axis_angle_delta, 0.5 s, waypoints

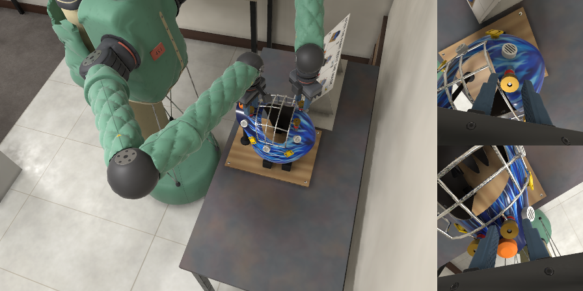R 554 -102 1012, 0 0 -100, -25 -97 0, 34. L 711 -13 1013, -1 0 -100, 85 -53 0, 34. Base. Camera 881 -822 2044, -30 44 -85, 90 43 -10

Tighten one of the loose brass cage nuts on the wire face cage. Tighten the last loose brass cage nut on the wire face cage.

right position: -0.1 0.0 0.0; rotation: 0.01 -0.01 1.00 22.5
left position: 0.0 0.0 0.1; rotation: 0.02 0.00 1.00 26.2
base: 0.0 0.0 0.0
